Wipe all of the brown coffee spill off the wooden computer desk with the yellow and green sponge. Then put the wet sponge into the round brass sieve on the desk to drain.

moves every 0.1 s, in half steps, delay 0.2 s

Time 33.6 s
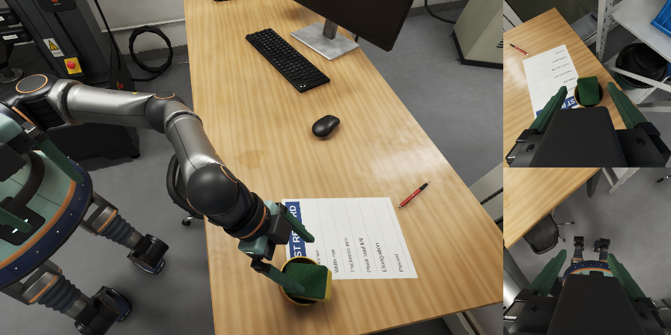C555 R422591299500600499451500413080e380561250 L520625286560578481470500405080e451600357

hold
hold
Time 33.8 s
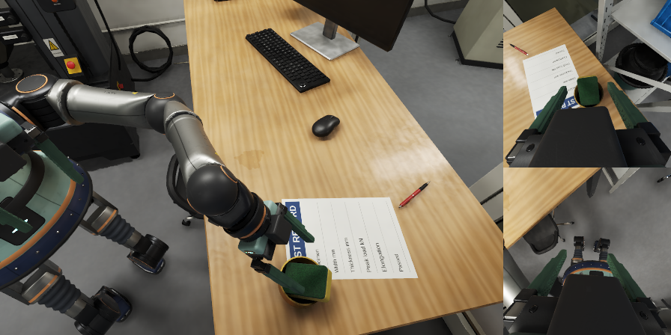C555 R422591299500600499451500413080e380561250 L520625286560578481470500405080e451600357

hold
hold
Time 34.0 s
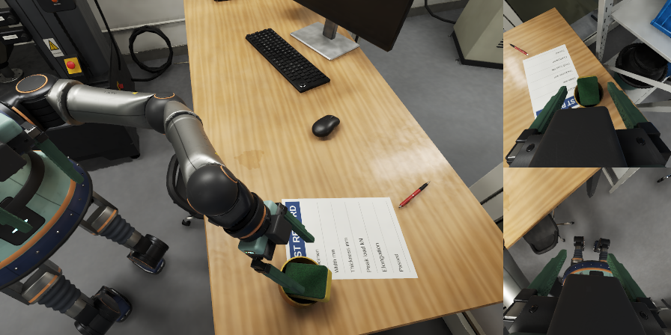C555 R422591299500600499451500413080e380561250 L520625286560578481470500405080e451600357

hold
hold
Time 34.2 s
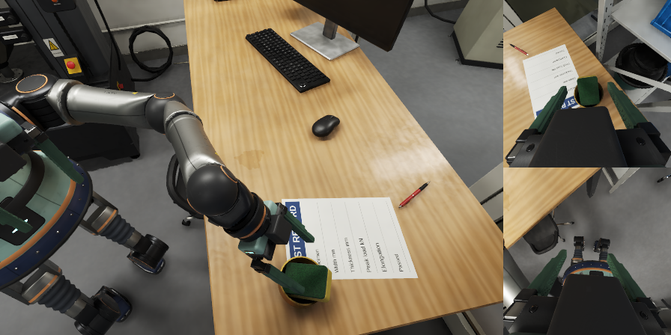C555 R422591299500600500451500413080e380561250 L520625286560578481470500405080e451600357

hold
hold
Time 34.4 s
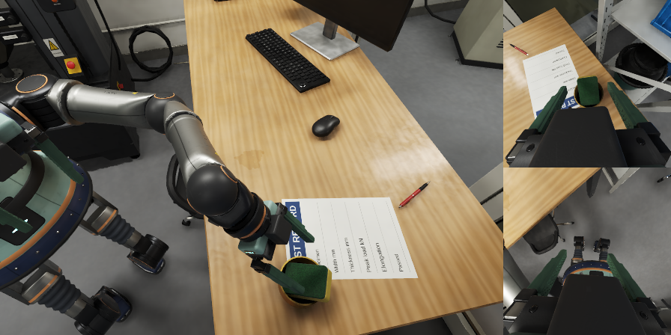C555 R422591299500600500451500413080e380561250 L520625286560578481470500405080e451600357

done
